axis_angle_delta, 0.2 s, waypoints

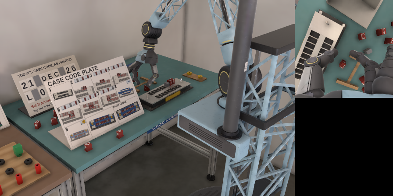R 603 60 79, -10 29 -95, 86 51 7, 34, tips 0 -30 176, 30 124 158, 0 28 178, -30 125 157. Base. Camera -608 1047 830, 67 -56 -48, -64 -77 0

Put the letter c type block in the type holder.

position: 3.6 9.1 -1.4; rotation: 0.28 0.02 0.96 18.1; gripper: 3.5; thumb: 0.0 0.0 0.0; index: 0.0 0.1 -0.1; middle: 0.0 0.0 0.0; ring: 0.0 0.0 0.0
base: -0.1 0.0 0.0
